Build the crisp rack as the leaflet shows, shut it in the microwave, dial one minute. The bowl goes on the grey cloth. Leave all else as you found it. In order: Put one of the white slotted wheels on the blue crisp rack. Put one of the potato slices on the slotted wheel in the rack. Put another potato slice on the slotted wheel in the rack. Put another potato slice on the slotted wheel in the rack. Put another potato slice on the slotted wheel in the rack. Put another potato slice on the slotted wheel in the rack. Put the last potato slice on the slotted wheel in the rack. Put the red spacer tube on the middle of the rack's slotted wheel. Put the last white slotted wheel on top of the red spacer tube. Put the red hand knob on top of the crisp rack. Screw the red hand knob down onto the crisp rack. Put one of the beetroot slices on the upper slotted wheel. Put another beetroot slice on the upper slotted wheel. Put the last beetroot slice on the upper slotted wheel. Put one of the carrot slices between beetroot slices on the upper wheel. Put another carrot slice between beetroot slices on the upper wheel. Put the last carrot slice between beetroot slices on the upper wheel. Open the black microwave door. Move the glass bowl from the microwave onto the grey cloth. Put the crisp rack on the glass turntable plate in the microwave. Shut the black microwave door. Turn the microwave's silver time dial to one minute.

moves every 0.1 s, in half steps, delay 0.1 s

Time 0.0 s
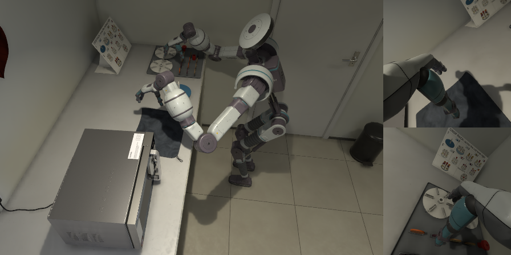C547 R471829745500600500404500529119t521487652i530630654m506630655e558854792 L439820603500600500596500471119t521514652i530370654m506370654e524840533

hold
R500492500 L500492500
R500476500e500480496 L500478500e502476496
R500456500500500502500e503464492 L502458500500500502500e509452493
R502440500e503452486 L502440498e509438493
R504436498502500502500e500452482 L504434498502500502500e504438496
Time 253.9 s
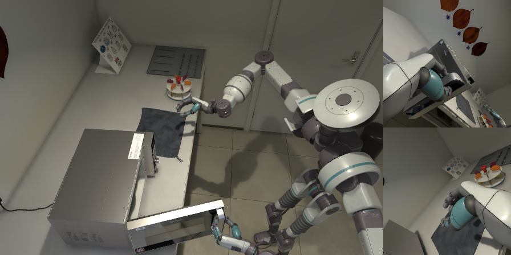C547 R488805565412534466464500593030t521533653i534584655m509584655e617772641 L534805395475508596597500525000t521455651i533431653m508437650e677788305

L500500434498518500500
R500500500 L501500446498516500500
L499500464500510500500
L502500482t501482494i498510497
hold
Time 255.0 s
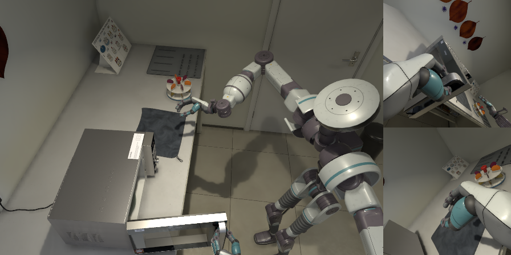C547 R488805565412534466464500593049t521524655i534596655m509589655e617771641 L535805383486508599599499514001t521455651i533431653m508437650e676784304

Rt499444479i496553477m497562478
Rt500463479m497540482
Rt501484487i498513491
Rt501494494m500507495
Rt501497497
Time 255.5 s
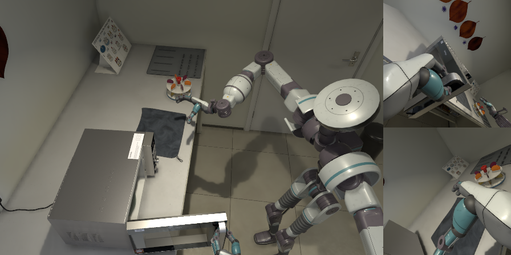C547 R488805565412534466464500593119t521458633i530658632m506656635e617771641 L535805383486508599599500514000t521455651i533431653m508437649e676784304

hold
Rt500499498m500501499
R500500496t500507507i500496503m500496503
R501500492t500512510i500493507m500493507
R501502486i500490509m500490509e494510495
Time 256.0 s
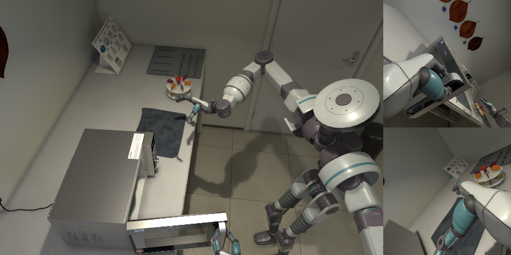C547 R488805564412534466464500593119t521461636i530656634m506657635e617771641 L535805383486508599599500514000t521455651i533431653m508437649e676784304

R501504484t500509506i500489510m500489510e490518495
R501506484t500507505 Lt500483495m500506497
R500504482t500499500i500499500m500501499
R500504482t500494496i500498501m500499500
R500502474500498502500t500496497i500496503m500496503e483514492
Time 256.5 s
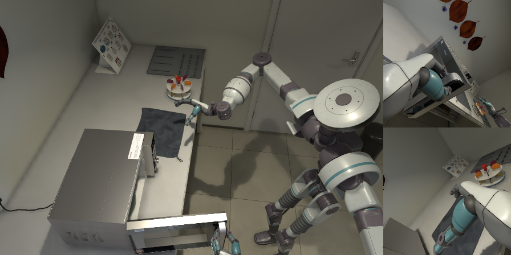C547 R488806560412534466464500593119t522468641i530647642m506649642e614774640 L535805383486508599599499514000t521454651i533430653m508437650e676784304

R502506460500498502500t500502500i500496503m500495504e473524489
R503512448t500504502i500497502m500496503e461532484
R499512444498500502500e454534480
R499514428498498504500e443540470
R501520408500498504500t500502501e426552457
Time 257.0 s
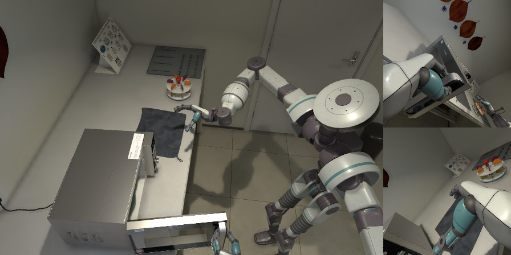C547 R488809547412533465463500593119t522470642i530643645m506643646e603782636 L535805383487508599599499514000t521454651i533430653m509437650e676784304

R500522392500498504500t500501501e413558446
R499522387498498504500t500505502i500496502m500498501e411566437 Lm499507496
R499522385498498504500t500502501i500500501m499500500e418586428
R499520387497498506500t500503501i500499500e431608419
R499520387t500499500i500502499e444622410
